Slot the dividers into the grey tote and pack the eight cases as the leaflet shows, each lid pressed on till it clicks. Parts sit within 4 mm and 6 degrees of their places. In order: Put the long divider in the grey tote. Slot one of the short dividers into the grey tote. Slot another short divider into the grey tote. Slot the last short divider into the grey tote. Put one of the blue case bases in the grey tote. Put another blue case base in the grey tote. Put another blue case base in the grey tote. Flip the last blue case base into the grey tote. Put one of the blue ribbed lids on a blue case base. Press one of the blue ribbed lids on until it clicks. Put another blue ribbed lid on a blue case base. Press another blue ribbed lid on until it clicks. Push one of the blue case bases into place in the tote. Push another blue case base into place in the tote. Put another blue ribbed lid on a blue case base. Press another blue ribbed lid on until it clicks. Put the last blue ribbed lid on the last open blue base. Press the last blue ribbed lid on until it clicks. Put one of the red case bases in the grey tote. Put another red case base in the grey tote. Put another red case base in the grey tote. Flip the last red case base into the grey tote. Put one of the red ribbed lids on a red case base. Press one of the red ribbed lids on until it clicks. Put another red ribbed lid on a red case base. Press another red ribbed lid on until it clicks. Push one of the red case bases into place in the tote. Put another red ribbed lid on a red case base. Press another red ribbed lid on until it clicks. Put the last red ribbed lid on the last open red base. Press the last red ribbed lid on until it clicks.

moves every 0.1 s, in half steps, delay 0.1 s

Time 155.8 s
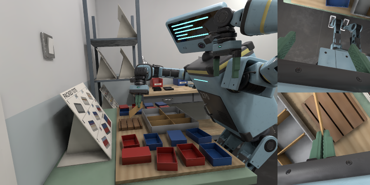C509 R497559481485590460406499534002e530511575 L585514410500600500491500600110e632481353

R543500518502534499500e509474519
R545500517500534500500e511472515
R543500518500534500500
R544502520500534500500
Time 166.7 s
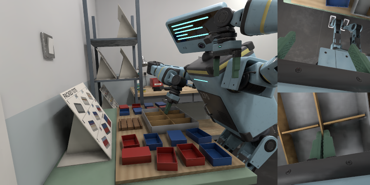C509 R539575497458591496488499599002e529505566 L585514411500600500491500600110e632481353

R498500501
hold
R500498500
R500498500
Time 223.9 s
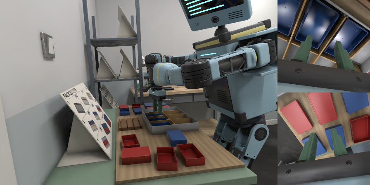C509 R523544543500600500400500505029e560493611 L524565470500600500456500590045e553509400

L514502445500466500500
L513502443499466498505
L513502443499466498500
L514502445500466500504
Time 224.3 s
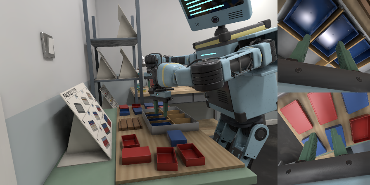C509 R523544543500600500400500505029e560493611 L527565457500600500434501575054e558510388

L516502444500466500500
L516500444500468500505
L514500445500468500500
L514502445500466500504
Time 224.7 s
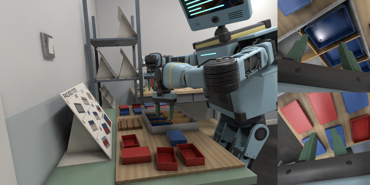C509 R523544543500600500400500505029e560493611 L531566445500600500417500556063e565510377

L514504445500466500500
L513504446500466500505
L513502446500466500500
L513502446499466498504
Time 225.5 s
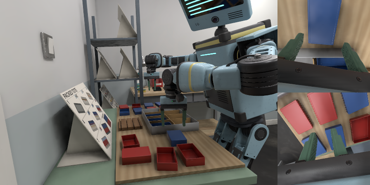C509 R523544543500600500400500505029e560493611 L536567421500600500400500508080e582509360

L510530473500482500500
L505540489e509506496
L502540499
L500534500
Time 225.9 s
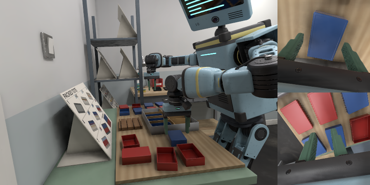C509 R523544543500600500400500505029e560493611 L538574416500600500400500497080e587510357

L500526500
L498516501
L498508501
hold
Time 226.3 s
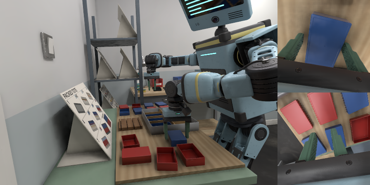C509 R523544543500600500400500505029e560493611 L538579416500600500400500498080e587512357

hold
hold
L500500500500500500479
hold
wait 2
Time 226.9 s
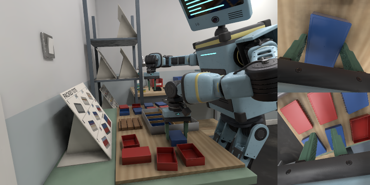C509 R523544543500600500400500505029e560493611 L538579416500600500400500498064e587512358

hold
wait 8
R500500493494498499500 L500490500
R498500484490498500500 L500480500
R497500475483500500500 L501466502
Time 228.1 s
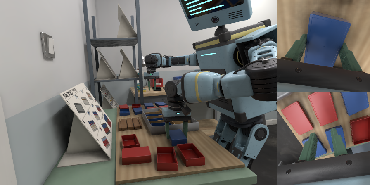C509 R523544542501600497400501504029e560494611 L538578416500600500400500498064e587512358

R498500467477498499500 L500456503
R499500461472498498500 L498450504
R499500458472498498500 L498450507504500499500
R499500458472498498500 L497452520516498501500
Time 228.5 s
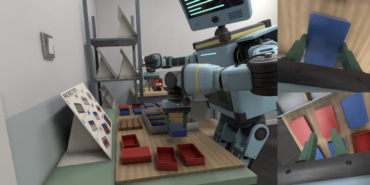C509 R523544535501598480400502503029e561496612 L538568417500600500400500498064e587509357

R499498458470498500500 L492458533526498501500
R501498460470498500500 L489470543531498502500
R499498461472498498500 L487478547532498504500
R498496460472496498500 L488484548534498502500
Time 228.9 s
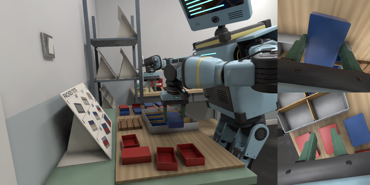C509 R522544525503590457400503500029e563500613 L536559425498597523400499496064e588507356

R498496457472496498500 L485486548534498502500
R498496460472498498500e503514500 L487486547535498504500
R499494461470498500500e504514502 L488484548535498504500
R499494461470498500500e506520501 L488482548535498504500e504510499
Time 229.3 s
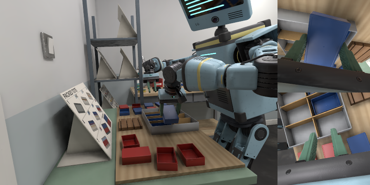C509 R522543517504580441400504497029e563503613 L533557435496590544400499494064e589509356

R499494461472498498500e503524498 L488480551534498502500
R499494461472498498500e502524496 L488478548534498502500
R500496463472498498500 L489480545535500504500
R502494462472498498500 L487480544535498504500
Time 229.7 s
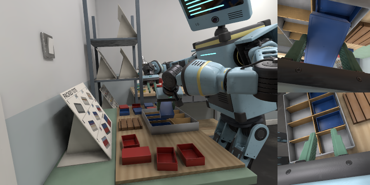C509 R522542508506565425400504495029e564508612 L531552445494575565400498493064e590512356

R501492460470498500500 L487480544534498502500
R499494461470498500500 L487480544534498502500
R500494463472496498500 L486480545535498504500
R501494464472496498500 L487478547535498504500
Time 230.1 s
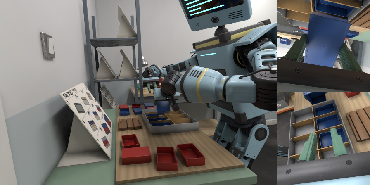C509 R522540500508547412400503492029e564515610 L528548455492556583400498491064e590518358

R501494464470498497500 L489478545534498502500
R500494466472498498500 L489478543534498502500
R499494464470498500500 L488478541534498502500
R499492464470498500500 L488480541534498502500
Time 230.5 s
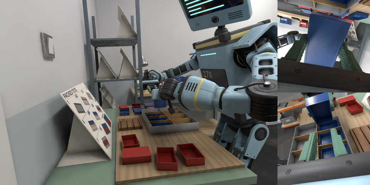C509 R522539492511527404401502489029e564524605 L525543465490532594401499489064e589527362

R499492464472498498500 L488480541535498504500
R498492467473498497500 L489480535532498504500
R499494471476498498500 L490480530527498503500
R499496478483498500500 L492486523520498500500
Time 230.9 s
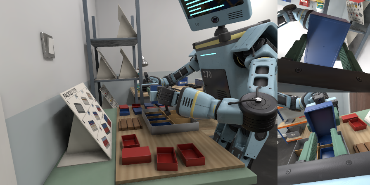C509 R521537485513507401401501488029e565535598 L523539473488509599401500488064e590538370

R499498486490500500500 L497492517513498501500
R500500493 L499496508
L500498503503500500500
R500500500
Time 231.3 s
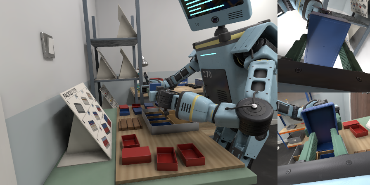C509 R521537482513500401401500487029e565540594 L522537476487500599401500487064e590543374

hold
hold
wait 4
R501500494
R502500489
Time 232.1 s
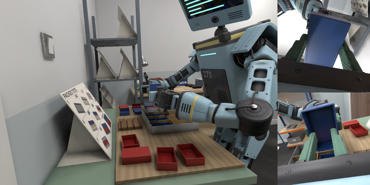C509 R521537482513500401401500487029e565540594 L522537476487500599401500487064e590544374

R504500482
R506500478
R505500476
R504500478
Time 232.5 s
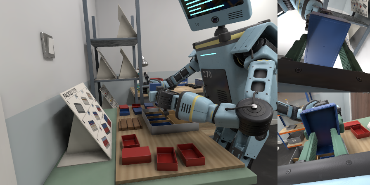C509 R522537477513500401401500487029e564541591 L522537476487500599401500487064e590544374

R503500483
R502500489
R501500494
hold
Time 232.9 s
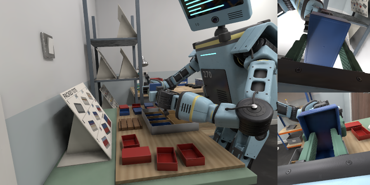C509 R523537474513500401401500487029e563541589 L522537476487500599401500487064e590544374

hold
R500500500498500501515
hold
hold
hold
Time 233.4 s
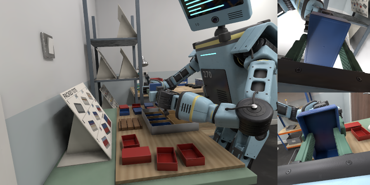C509 R522537474513500401401500487040e563541589 L522537476487500599401500487064e590544374

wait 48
L500500500500500500518
hold
hold
L500500500
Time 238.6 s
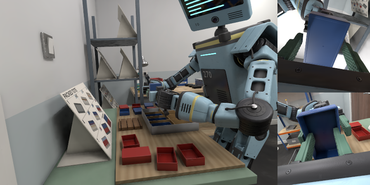C509 R523537474513500401401500487040e563541589 L522537476487500599401500487082e590544374

hold
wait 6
R497500517 L500500493
R495502534501498502500 L501500484
R496506535509490509500e494476519 L503500473
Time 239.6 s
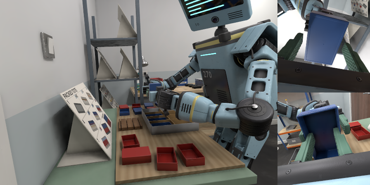C509 R522537477513500401401499487040e564541590 L522537475487500599401500487082e590544374

R500508527513484515500 L507500465
R501510519515482521500 L507500458
R505514514516480523500 L505502456
R504510512516480523500 L505500462e515488479
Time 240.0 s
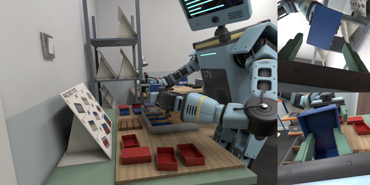C509 R522539482523512403404489475040e561536593 L523537467487500599401500487082e594543371

R503512510516480523500 L504500468
R503514510518480521500 L502500476
R501512512518480521500 L502500486
R499512513516480523500 L501500494
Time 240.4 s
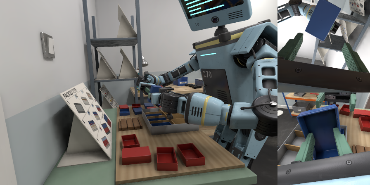C509 R523542485534529411412478459040e556531591 L524537461487500599401500487082e597541367

R501512514516480523500
R501512512518480521500
R501512512518480521500
R499512513516480523500
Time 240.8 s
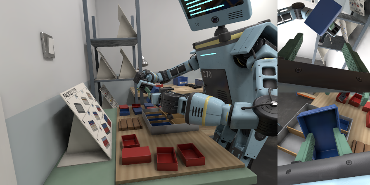C509 R523544488541546421423470443040e552525589 L524537460487500599401500487082e597541367

R498510514516480523500
R498510514516482523500
R499510513516482523500
R499512513516480523500
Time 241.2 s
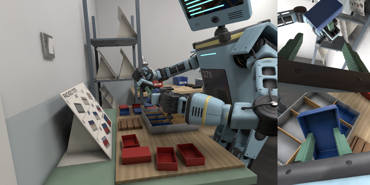C509 R523547491542562434438467429040e548520586 L524537460487500599401500487082e597541367

R498510514518480521500
R499510516518480521500
R498510514516480523500
R498512514516480523500
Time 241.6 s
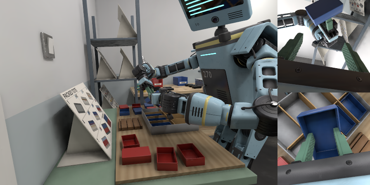C509 R522549494539577450456468416040e546515584 L524537460487500599401500487082e597541367

R496510515516480523500
R496508515516480523500
R496508515518480521500e491472491
R496510515519480523500
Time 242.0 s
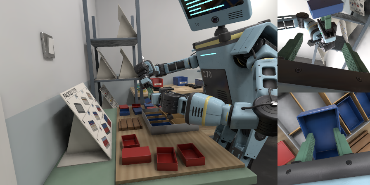C509 R522551497532589466474473407040e544511582 L524537460487500599401500487082e597541367

R495510514518480524500
R495510514516482523500
R493506515516480523500
R493508515518480521500
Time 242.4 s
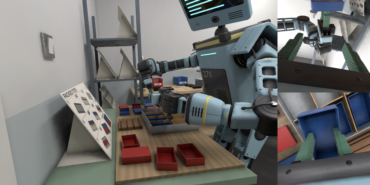C509 R520553500519597482493483402040e542506580 L524537460487500599401500487082e597540367

R494510512516480523500
R493516515515482521500
R493524515514484519500
R495532514509488513500
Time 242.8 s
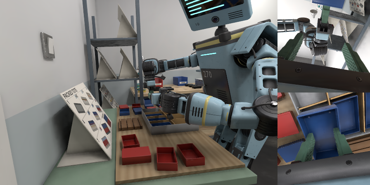C509 R519556504505600496509496400040e541503579 L524537460487500599401500487082e597540367

R497540510505494506500
R499544506
R502542503
R501542502
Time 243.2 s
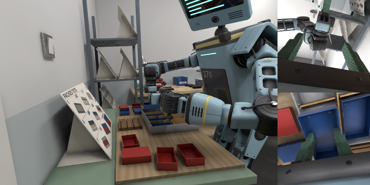C509 R518566505500600500513500401040e542507579 L524537460487500599401500487082e597540367

R500544500
R499542498
R500534500
R500526500
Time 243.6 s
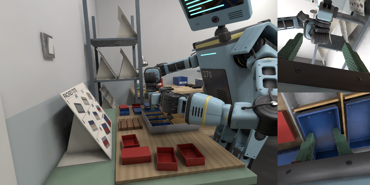C509 R518574505500600500513500401040e542511578 L524537460487500599401500487082e597540367

R500518500
R500512500
R500508500
hold
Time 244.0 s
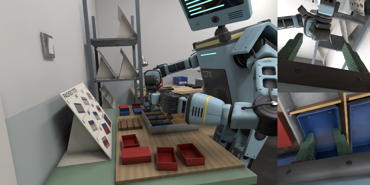C509 R518578505500600500513500401040e543513578 L524537460487500599401500487082e597540367

hold
R500500500500500500490
hold
hold
hold
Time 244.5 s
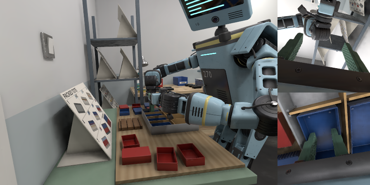C509 R518578505500600500513500401030e543513578 L524537460487500599401500487082e597540367

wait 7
R500490500
R500478500
R500464500
R498456501502502499500
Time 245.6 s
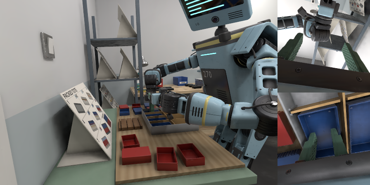C509 R518576505500600500513500401030e543512578 L524537460487500599401500487082e597540367

R492454503500508500500
R486460508500514500500
R476476515500524500500
R469494518500530500500
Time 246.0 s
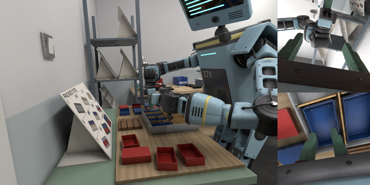C509 R516566507500600500505500400030e542507579 L524537460487500599401500487082e597540367

R466502518500532500500
R466504518500534500500
R466504518500534500500
R465504516500532500505
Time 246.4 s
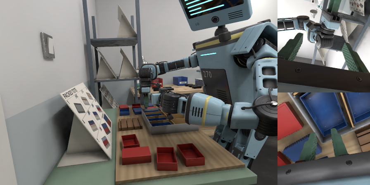C509 R510566510500600500483500401030e542507580 L524537460487500599401500487082e597540367

R466502515500532500500
R467502516500534500500
R467500516500534500497
R466500518500534500500
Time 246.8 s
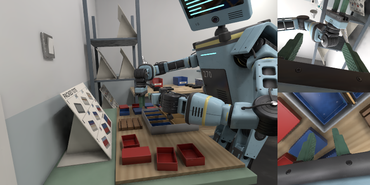C509 R502566514500600500459500409035e542508579 L524537460487500599401500487082e597540367

R466502518500534500500
R466502518501532502500
R466502518501532502500
R469502518500532500500
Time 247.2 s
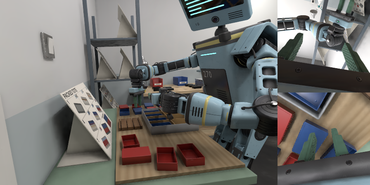C509 R495567518501600500437500422032e542508578 L524537460487500599401500487082e597540367

R469504518500534500500
R467504519500534500500
R466502518500532500500
R467502516500532500504
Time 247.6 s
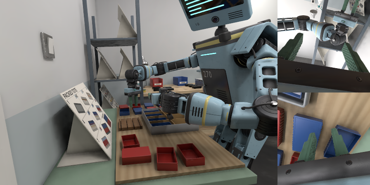C509 R488567522501600500419501441032e541508577 L524537460487500599401500487082e597540367

R467500516501532502500
R465500516501534502497
R465500516500534500500
R466504515500532500500
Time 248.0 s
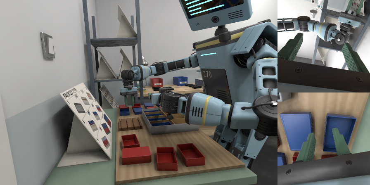C509 R479568526501600500406501466033e540507572 L524537460487500599401500487082e597540367

R466510515501532502500
R469518515500530503500
R478530511498520501500
R489538505500510500500
